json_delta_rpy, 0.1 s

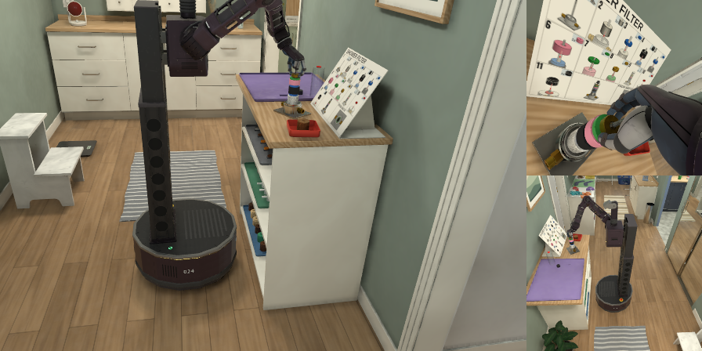R 489 -94 1034, 0 -1 -100, 76 -65 0, 28, tips 14 19 104, 20 59 105, 5 61 105, -8 36 47, -18 35 43. Base. Camera -34 -1785 1463, 21 86 -46, 98 -21 5

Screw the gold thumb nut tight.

{"arm": {"position": {"x": -0.7, "y": -0.2, "z": 0.3}, "rotation": {"roll": 0.1, "pitch": -0.2, "yaw": 12.9}, "grip": 0.52, "thumb": {"thumb_x": -0.4, "thumb_y": -1.8, "thumb_z": 0.0}, "index": {"index_x": -0.1, "index_y": 1.4, "index_z": 0.1}, "middle": {"middle_x": 0.0, "middle_y": 1.0, "middle_z": 0.0}, "ring": {"ring_x": 0.0, "ring_y": -1.1, "ring_z": 2.6}, "little": {"little_x": -0.1, "little_y": -1.0, "little_z": 1.9}}}
